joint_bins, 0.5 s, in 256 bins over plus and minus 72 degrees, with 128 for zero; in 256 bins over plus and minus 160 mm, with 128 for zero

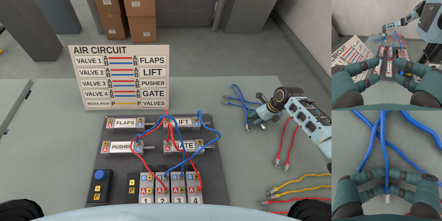R joints 29 49 -36 64 59 -71 70, 492 -441 812, 8 3 -100, 35 -94 0, 5, tips 19 -10 109, 19 11 109, -19 12 107, -19 -12 107. L joints -18 69 44 86 142 -110 17, 346 418 1222, 9 -94 -34, -99 -10 1, 25, tips 19 21 109, 19 -21 109, -19 -21 109, -19 21 109. Torso joints 793. Base. Head 0 57. Camera 121 2 1480, 54 0 -84, 0 -100 0

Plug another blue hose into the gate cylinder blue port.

128 128 128 127 128 128 128 0 128 134 123 128 120 122 128 122 122 128 135 123 128 128 128 128 128 128 128 58 128 128 128 128 128 128 128 128 128 128 128 128 128 128 128 128 128 128
